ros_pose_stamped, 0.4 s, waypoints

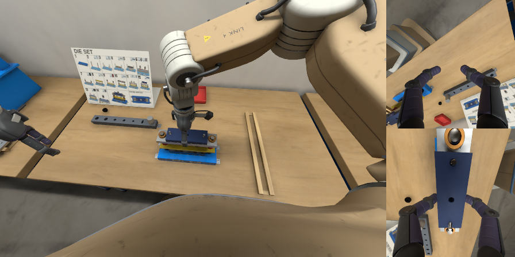R 347 -24 163, 0 -2 -100, -97 25 0, 49, tips 0 -32 145, 0 34 146. L 328 399 236, 0 0 -100, 71 71 0, 40, tips 0 28 146, 0 -28 147. Base. Head -9 56. Camera 90 -8 597, 54 -9 -83, -15 -99 0
right_pose: {position: {x: 0.3471, y: -0.0242, z: 0.1626}, orientation: {x: 0.614, y: -0.789, z: 0.005, w: 0.006}}
right_gripper: {position: 0.0488}
right_thumb: {thumb_x: 0.0000, thumb_y: -0.0317, thumb_z: 0.1454}
right_index: {index_x: 0.0000, index_y: 0.0337, index_z: 0.1462}
left_pose: {position: {x: 0.3275, y: 0.3995, z: 0.2358}, orientation: {x: 0.382, y: 0.924, z: -0.001, w: 0.000}}
left_gripper: {position: 0.0398}
left_thumb: {thumb_x: 0.0000, thumb_y: 0.0285, thumb_z: 0.1457}
left_index: {index_x: 0.0000, index_y: -0.0279, index_z: 0.1467}
base: {forward: 0.0000, left: 0.0000, turn_left: 0.000}
head: {pan: -0.152, tilt: 0.983}

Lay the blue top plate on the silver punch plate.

right_pose: {position: {x: 0.3470, y: -0.0241, z: 0.1630}, orientation: {x: 0.614, y: -0.789, z: 0.005, w: 0.005}}
right_gripper: {position: 0.0464}
right_thumb: {thumb_x: 0.0000, thumb_y: -0.0333, thumb_z: 0.1454}
right_index: {index_x: 0.0000, index_y: 0.0343, index_z: 0.1462}
left_pose: {position: {x: 0.3268, y: 0.3998, z: 0.2360}, orientation: {x: 0.382, y: 0.924, z: 0.000, w: 0.000}}
left_thumb: {thumb_x: 0.0000, thumb_y: 0.0285, thumb_z: 0.1456}
left_index: {index_x: 0.0000, index_y: -0.0282, index_z: 0.1465}
base: {forward: -0.0001, left: -0.0002, turn_left: 0.000}
